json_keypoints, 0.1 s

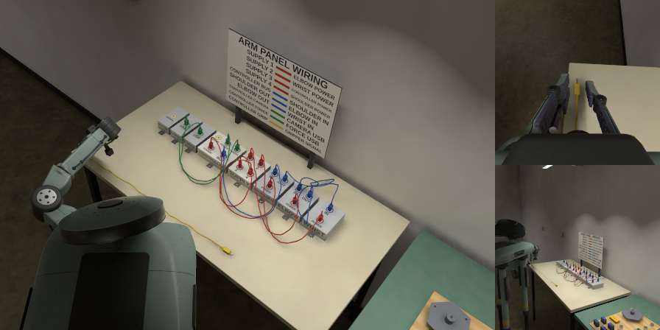R 863 256 85, 41 50 -76, 77 -64 0, 28. Base. Camera -584 -232 1586, 66 -7 -74, -5 -100 6
{"arm": {"points": [814.2, 195.7, 176.8, 844.6, 271.0, 85.2, 881.8, 240.4, 85.1]}, "base": [0.0, 0.0, 0.000]}

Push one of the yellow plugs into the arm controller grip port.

{"arm": {"points": [814.2, 196.9, 164.9, 844.7, 272.0, 73.2, 881.9, 241.4, 73.1]}, "base": [0.2, 0.0, 0.000]}
